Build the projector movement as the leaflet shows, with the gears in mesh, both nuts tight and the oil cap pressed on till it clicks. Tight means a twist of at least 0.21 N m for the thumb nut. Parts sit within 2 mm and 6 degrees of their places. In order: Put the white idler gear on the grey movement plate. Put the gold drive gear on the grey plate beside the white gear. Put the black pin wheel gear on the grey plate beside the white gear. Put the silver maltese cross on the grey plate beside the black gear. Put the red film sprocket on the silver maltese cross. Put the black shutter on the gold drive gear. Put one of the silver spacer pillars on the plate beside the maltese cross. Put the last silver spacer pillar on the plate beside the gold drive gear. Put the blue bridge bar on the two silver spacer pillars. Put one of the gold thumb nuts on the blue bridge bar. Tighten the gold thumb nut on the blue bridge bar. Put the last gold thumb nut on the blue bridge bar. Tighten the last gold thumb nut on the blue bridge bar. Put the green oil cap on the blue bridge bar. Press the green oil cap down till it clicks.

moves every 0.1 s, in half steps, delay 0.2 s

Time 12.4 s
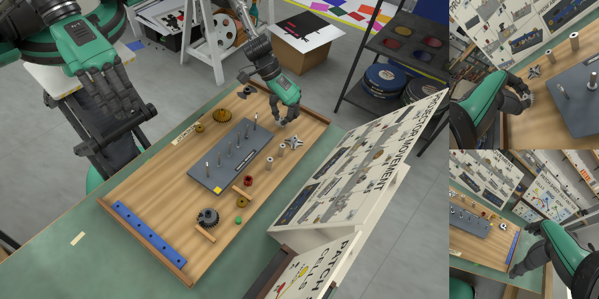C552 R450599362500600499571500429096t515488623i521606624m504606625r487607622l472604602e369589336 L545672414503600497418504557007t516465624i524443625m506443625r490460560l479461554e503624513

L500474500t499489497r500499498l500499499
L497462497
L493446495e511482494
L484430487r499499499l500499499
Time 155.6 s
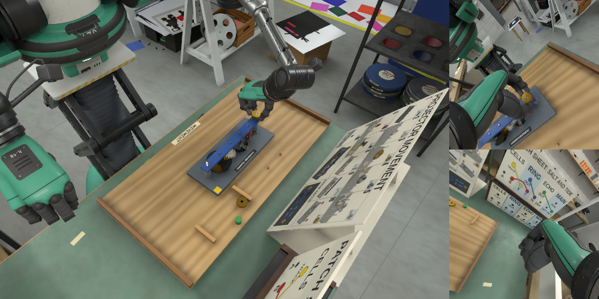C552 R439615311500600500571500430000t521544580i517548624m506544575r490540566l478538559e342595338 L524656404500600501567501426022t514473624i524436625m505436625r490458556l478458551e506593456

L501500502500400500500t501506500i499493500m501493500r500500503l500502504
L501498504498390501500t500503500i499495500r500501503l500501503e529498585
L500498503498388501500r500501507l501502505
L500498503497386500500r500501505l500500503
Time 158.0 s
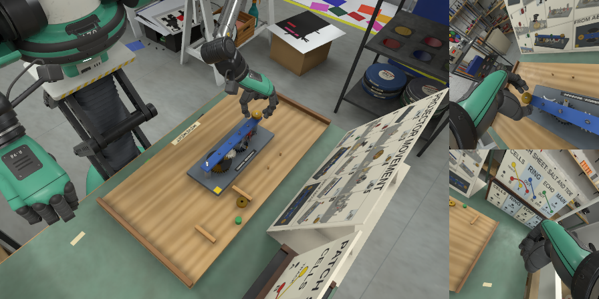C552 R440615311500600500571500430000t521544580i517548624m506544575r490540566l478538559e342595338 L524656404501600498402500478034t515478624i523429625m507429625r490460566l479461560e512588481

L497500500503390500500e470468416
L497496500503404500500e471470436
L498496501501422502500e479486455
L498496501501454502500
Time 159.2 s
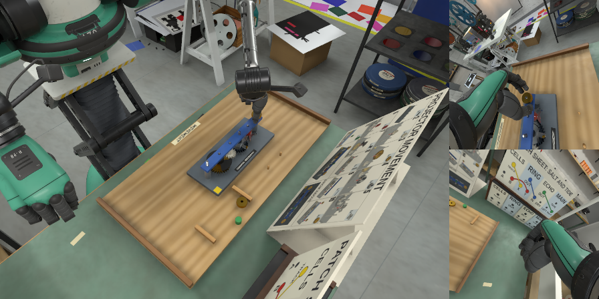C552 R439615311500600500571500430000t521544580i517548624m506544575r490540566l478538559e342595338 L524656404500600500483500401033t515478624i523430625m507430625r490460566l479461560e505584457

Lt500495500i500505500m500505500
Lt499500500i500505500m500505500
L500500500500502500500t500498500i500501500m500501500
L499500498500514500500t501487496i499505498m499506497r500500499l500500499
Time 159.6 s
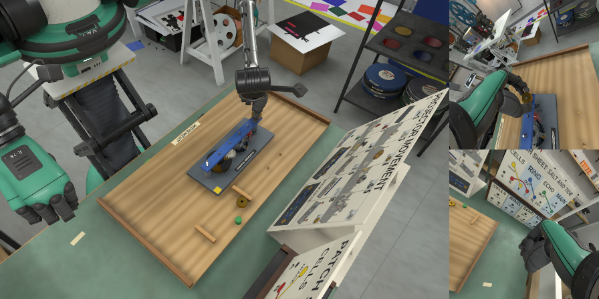C552 R440615311500600500571500430000t521544580i517548624m506544575r490540566l478538559e342595338 L524656404500600500483500401023t515474625i524435626m507435626r490460566l479461560e505584457

L499500498500532500500t503474492i498511496m499511495r500500497l501500497
L500500500500562500500t503467487i498516494m499515493
Re500500500 L500500500500590500500r500500497l501499497e508468538
L501498502500604500500i498517494m500516493r500500497l501500497
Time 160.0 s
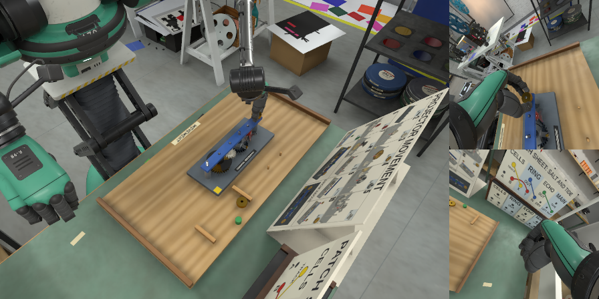C552 R440615311500600500571500430000t521544580i517548624m506544575r490540566l478538559e342595338 L524656404500600500467500406019t516471624i523436625m506437625r490460564l479461558e506583458

L501498502500608500500
L503500500500608500500r500500497l500500498
L500500500500608500500
L500498500500608500500t502468487i497515495m499515493r500499497l500500498e515512599
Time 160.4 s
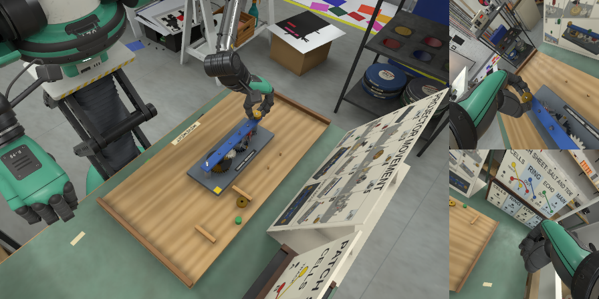C552 R439615311500600500571500430000t521544580i517548624m506544575r490540566l478538559e342595338 L524656404500600500411500454018t516471624i525437625m507437625r491460561l480461555e508577469

L500500500500608500500e513536611
L500500500497608500500t502469487l500499498
L500500500498608501500r499499499
L500500500500602500500
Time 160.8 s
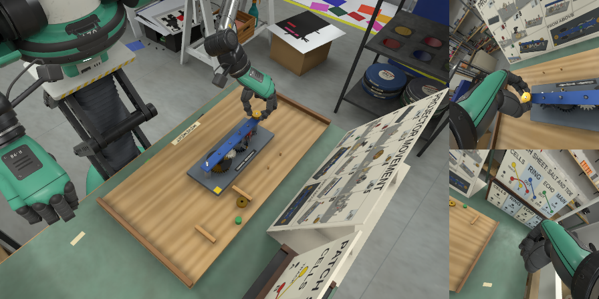C552 R440615311500600500571500430000t521544580i517548624m506544575r490540566l478538559e342595338 L524656404500600501405500530018t516471624i525438625m506437625r491459558l479461553e511580489

L500500500500596500500
L500500500498588501500i496516494r500499499l500499499
L500500500498582501500
L500500500500580500500
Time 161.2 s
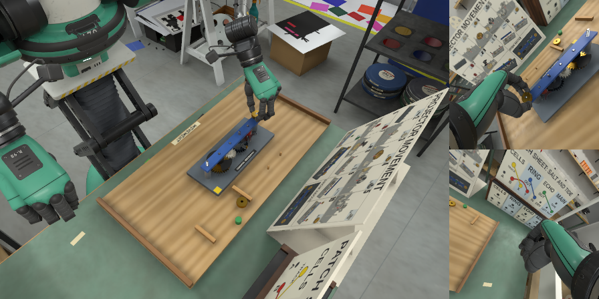C552 R440615311500600500571500430000t521544580i517548624m506544575r490540566l478538559e342595339 L524656404500600501449500586018t516471624i525437625m506437625r490459557l479460552e510585506

L500500500500578500500
L500500500500578500500
L500500500500580500500e510516468
L500500500500590500500
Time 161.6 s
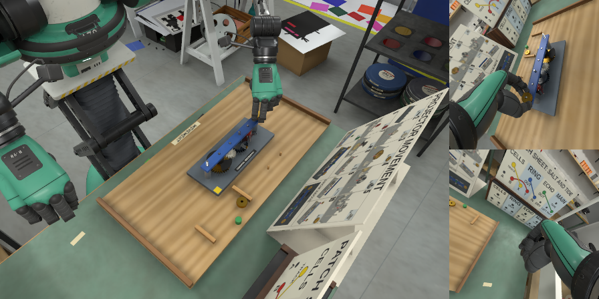C552 R439615311500600500571500430000t521544580i517548624m506544575r490540566l478538559e342595338 L524656403500600500503500600018t516471624i523437625m506437625r490458556l478459551e510588508

L500500500500602500500
L500500500501610502500e512516410
L500500500501610502500
L500500500501610502500e498506388
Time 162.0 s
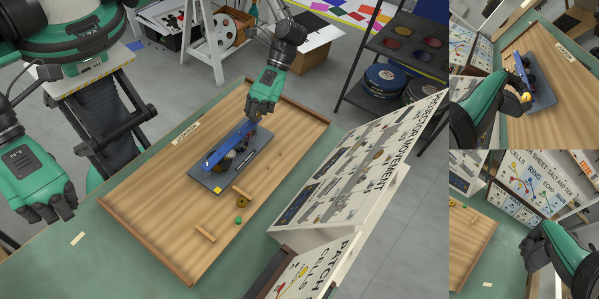C552 R439615311500600500571500430000t521544580i517548624m506544575r490540566l478538559e342595338 L524656403500600500565500576018t516471624i523437625m506437625r490458556l478459551e512592498

L500500500502610499500
L500500500503612497500t500470488r500499500l500499500
L500500500503612497500e474500397
L500500500504610499500
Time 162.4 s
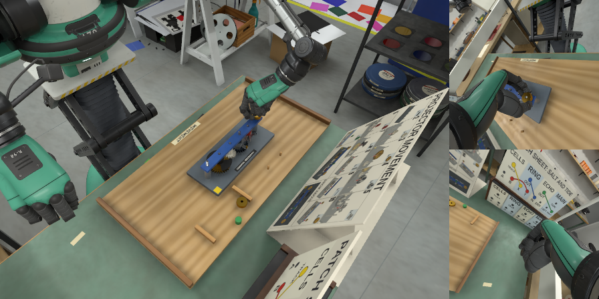C552 R440615311500600500571500430000t521544580i517548624m506544575r490540566l478538559e342595338 L524656403500600499600500507018t517470624i523437625m506437625r490458556l478459551e512594477

L500498500503608497500
L500498500503592497500e479488452
L500498500503570497500
L500498500503540497500
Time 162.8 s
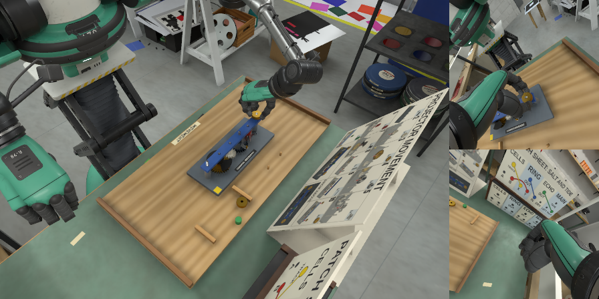C552 R440615311500600500571500430000t521544580i517548624m506544575r490540566l478538559e342595338 L524656403499600499576500436018t516471624i523437625m506437625r490457556l478458551e507594459

L500498500503516497500
hold
hold
L500500500502494499500t499483495i499510497m500508497
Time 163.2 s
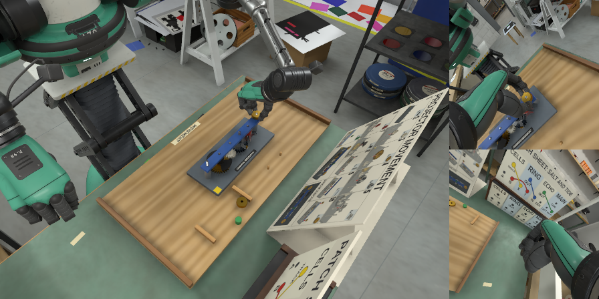C552 R440615311500600500571500430000t521544580i517548624m506544575r490540566l478538559e342595338 L524656403500600500558500419018t516471624i523437625m506437625r490457556l478458551e506593455

L500500500500488500500t500498500i500501500m500501500
L500500500500484500500t500501500i500499500m500499500
L500502500500480500500t500501500i499498500m500499500
L500502500500466500500t501501500i499498500m500498500
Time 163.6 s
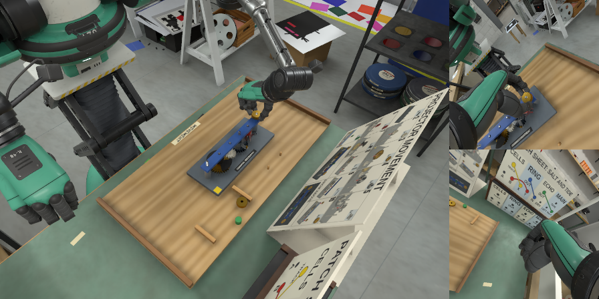C552 R439615311500600500571500430000t521544580i517548624m506544575r490540566l478538559e342595339 L524656403500600501563501422021t516472625i524436626m506436625r490457556l478458551e506593455

L501500502499448498500t501502500i500498500m500498500
L501500502499422498500t500506499i500494499m500493499r500502502l500501501e517500543
L501500502500400500500r500501504l501502505
L500498503498388501500t499503500i500496500m500496500r500503505l500501503
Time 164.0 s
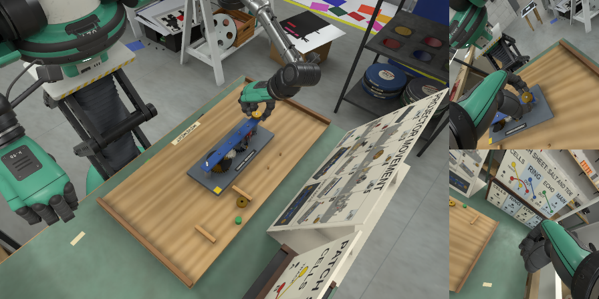C552 R439615311500600500571500430000t521544580i517548624m506544575r490540566l478538559e342595338 L524656403501600500583500444026t516474625i523433626m506433626r490457556l478458551e507594458

L500498503498386501500r500501506l501502505e525496606
L500496503497388500500l500500503
L498498501497388500500i500501500r500499503
L500498500497386500500r500500502l500500502e500488614
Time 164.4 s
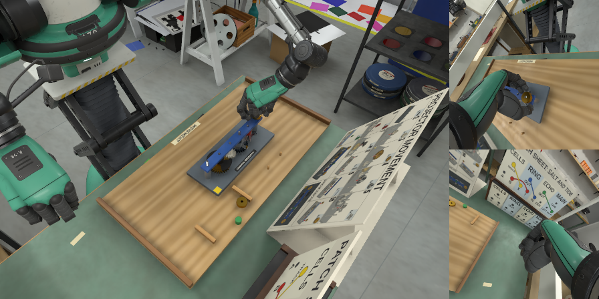C552 R440615311500600500571500430000t521544580i517548624m506544575r490540566l478538559e342595338 L524656403500600501598499521035t515479624i524428625m506428625r490460563l478460556e512594474

L500498500497388500500r500500502
L498498501497394500500
L498498501497402500500l500500501e484478572
L498498501497410500500
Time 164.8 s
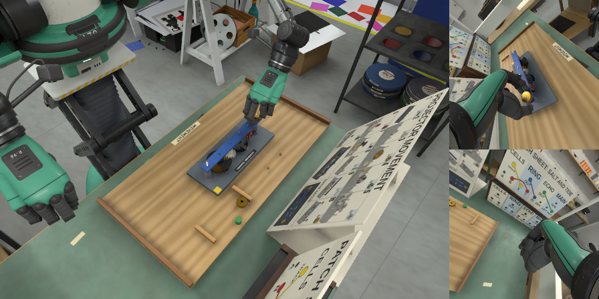C552 R440615311500600500571500430000t521544580i517548624m506544575r490540566l478538559e342595338 L524656403500600501553499585035t515478624i524429625m506428625r490460565l478460558e513592496

L497498500497418500500l501501501
L497502500499424498500
Re500500500 L497500500500424500500e498504510
Re500500500 L499500498500420500500e503518500
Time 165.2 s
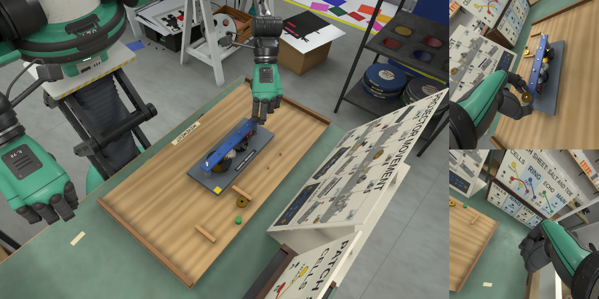C552 R439615311500600500571500430000t521544580i517548624m506544575r490540566l478538559e342595339 L524656404500600500492500600035t515478624i524429625m506428625r490459566l479461560e510588508

L502500499499414498500
L502498499500406497500
L500498500502394499500
L499498498502388499500e513486406
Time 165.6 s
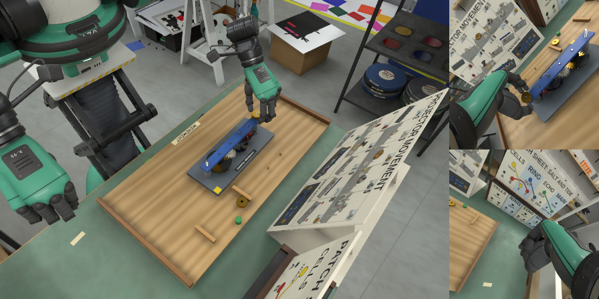C552 R440615311500600500571500430000t521544580i517548624m506544575r490540566l478538559e342595338 L524656404499600499437500578035t515478624i524429625m506428625r490460566l479461560e510589507

L499498498500386497500
L499498498502386499500e502490389
Re502508499 L498502501503386500500
L500500500503386500500e490508397
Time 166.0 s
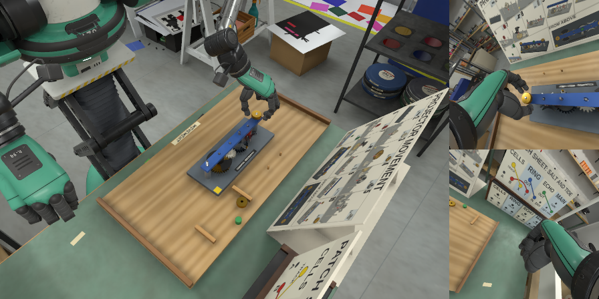C552 R440615311500600500571500430000t521544580i517548624m506544575r490540566l478538559e341595339 L524656404500600498400500509035t515478624i524429625m506428625r490460566l479461560e513587491

L498502501503386500500
L497498500503388500500e477492410
L496502501504390502500e470470416
L499496498503404500500e471470433
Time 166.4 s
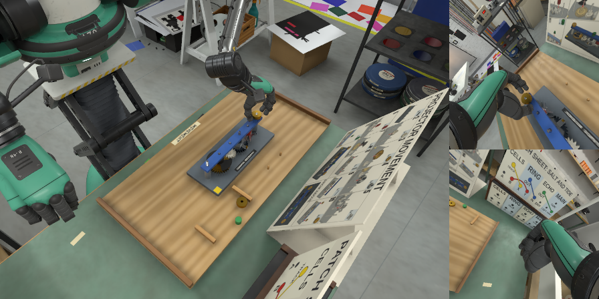C552 R440615311500600500571500430000t521544580i517548624m506544575r490540566l478538559e342595338 L524656403501600499426500433035t515478624i524429625m506428625r490460566l479461560e511589471

L499494498500424500500e477478454
L500498500500454500500
hold
hold
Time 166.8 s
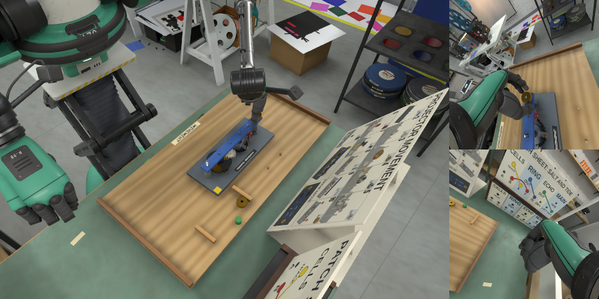C552 R439615311500600500571500430000t521544580i517548624m506544575r490540566l478538559e342595338 L524656403501600500480500402035t515478624i524429625m506428625r490460566l479461560e506584457

hold
Lt500498500i500502500m500502500
Lt500495500i500505500m500505500
Li500505500m500505500
Lt500495500i500505500m500505500
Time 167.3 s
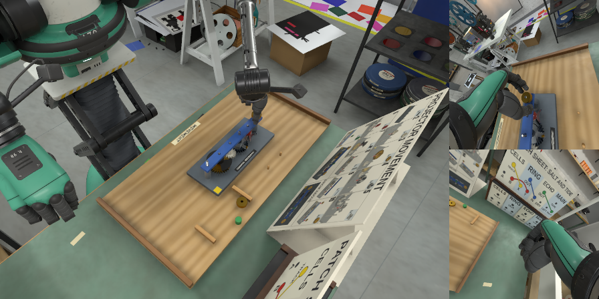C552 R439615311500600500571500430000t521544580i517548624m506544575r490540566l478538559e342595338 L524656403501600500483501401034t515478624i523429625m506429625r490460566l479461560e505584456

Lt500496500i500505500m500505500
Lt500496500i500505500m500502500
Lt500495499i500503499m500502499
Lt501483494i499508497m500508496r500500498l500499498
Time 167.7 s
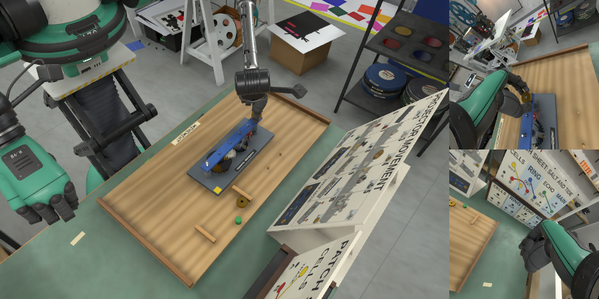C552 R440615311500600500571500430000t521544580i517548624m506544575r490540566l478538559e342595338 L524656403501600501483501401023t516473625i524435626m506435626r490460566l479461560e505584456

Lt502471489i498513495m499513494r500500497l500500497
Lt503469487i497516494m499515493
L498498501t502472489i498515495m499515494r500500497l501500497
L497498503500514500500t501479493i498511497m500511496r500500497
L498498504500532500500t501476491i498513496m500513495l501499498
L500498503500562500500t501473489i497513495m500514494r500500497l500500498e505472525
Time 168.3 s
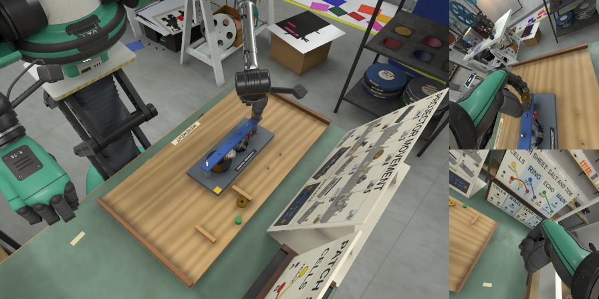C552 R440615311500600500571500430000t521544580i517548624m506544575r490540566l478538559e342595338 L524656403501600501483501401019t516470624i524436625m506435625r490460563l479461557e505584456

L500498503500590500500t501469488i497515495m500515494l500500498
L500498503500606500500r499500497l500500498
L500498503500610500500l500499498e513472567
L500498503501610502500t501469487r500499498
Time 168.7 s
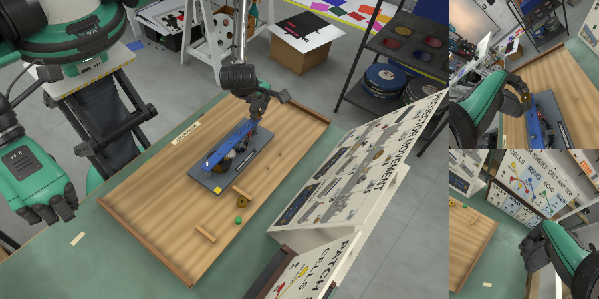C552 R439615311500600500571500430000t521544580i517548624m506544575r490540566l478538559e342595338 L524656403501600500444500417019t517470624i523437625m506436625r491460559l479461554e506580461

L501498504500608500500e519504596
L500500503500608500500e521526610
L501500504500610500500i498514495r499499499l500499499
L501498504500610500500
